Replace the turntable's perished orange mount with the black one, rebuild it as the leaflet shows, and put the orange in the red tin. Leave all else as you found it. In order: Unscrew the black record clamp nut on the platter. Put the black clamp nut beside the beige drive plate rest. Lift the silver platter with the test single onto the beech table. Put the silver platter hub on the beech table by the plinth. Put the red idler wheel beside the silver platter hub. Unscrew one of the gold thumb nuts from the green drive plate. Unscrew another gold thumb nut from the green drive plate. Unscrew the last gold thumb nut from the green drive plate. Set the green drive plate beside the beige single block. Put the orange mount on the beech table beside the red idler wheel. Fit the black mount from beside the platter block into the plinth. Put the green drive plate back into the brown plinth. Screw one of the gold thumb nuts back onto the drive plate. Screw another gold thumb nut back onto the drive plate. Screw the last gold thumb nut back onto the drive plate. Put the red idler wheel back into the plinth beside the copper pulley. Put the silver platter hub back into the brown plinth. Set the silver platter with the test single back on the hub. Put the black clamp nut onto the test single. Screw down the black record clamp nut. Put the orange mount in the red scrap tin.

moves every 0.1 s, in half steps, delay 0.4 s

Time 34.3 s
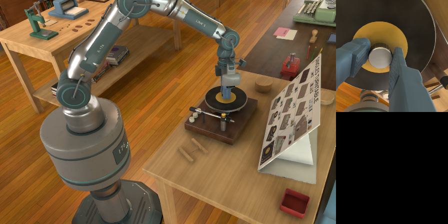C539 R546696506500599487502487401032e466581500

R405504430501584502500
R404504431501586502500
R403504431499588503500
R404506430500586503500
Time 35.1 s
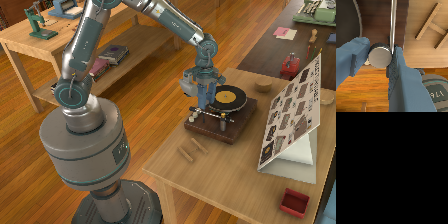C539 R516692485491599493422489438032e448568489

R421562444500570502500
R425568447498564500500
R435564455498556500500
R447556464498546501500
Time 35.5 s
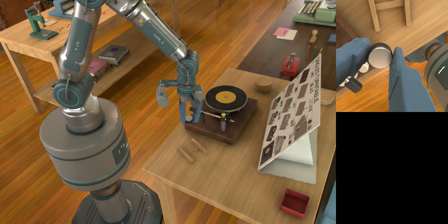C539 R495700469488599501401488502032e441564479

R468548480498528501500
R487542494
R497524499
R498508501499500498514
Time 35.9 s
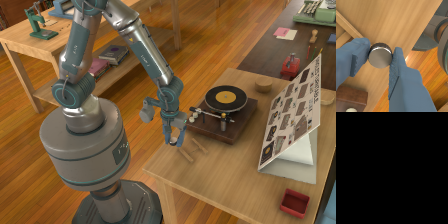C539 R482712459489599506410488542032e443566472

R497498502499500498505
R497496502500500500500
hold
hold
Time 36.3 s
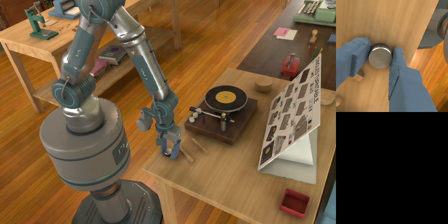C539 R478721457489599506416487553032e449570467

hold
hold
hold
hold
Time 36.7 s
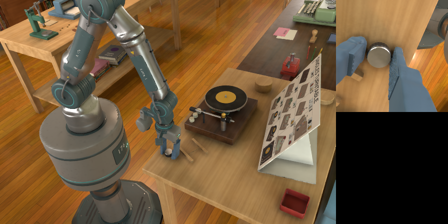C539 R477721457490599506416488553038e448570467

hold
R499498503
hold
R499498503
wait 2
R497494502500500500504
R497490502
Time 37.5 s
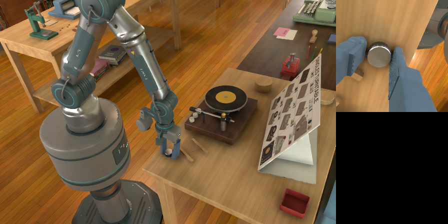C539 R477721457490599506416488553038e448570467

R497478502
R498460501
R500430500
R501404502499498498500
R504392507494492490500
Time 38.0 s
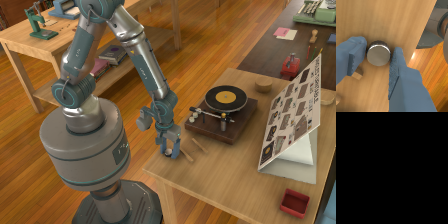C539 R477720457489599506416488553042e446569468

R510396515489478486475
R517428536483450499500
R525464555477422517500
R533486562471410529500
